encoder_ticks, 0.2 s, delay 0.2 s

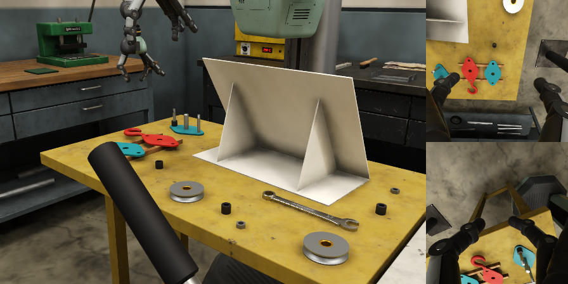R joints 115 61 -128 124 -71 1 -31, 420 -319 1004, 0 0 -100, -100 0 0, 32, tips 0 -26 145, 23 100 131, 0 24 147, -23 100 132. L joints 134 33 -127 102 -73 33 -10, 534 223 1191, 0 0 -100, 95 33 0, 106, tips 0 63 146, 23 -102 129, 0 -61 147, -23 -102 129. Torso joints 831. Base. Camera 864 1139 1263, -44 -84 -32, -89 46 0
3356,2739,595,3458,1245,2061,1700,32,0,-26,145,23,100,131,0,24,147,-23,100,132,3572,2426,602,3205,1217,2421,1939,106,0,63,146,23,-102,129,0,-61,147,-23,-102,129,831,0,0,2048

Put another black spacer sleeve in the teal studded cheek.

3355,2739,594,3457,1246,2060,1700,32,0,-26,145,23,103,129,0,24,147,-23,103,129,3499,2430,590,3236,1280,2341,1987,81,0,53,145,23,-102,129,0,-43,147,-23,-103,129,832,0,0,2048
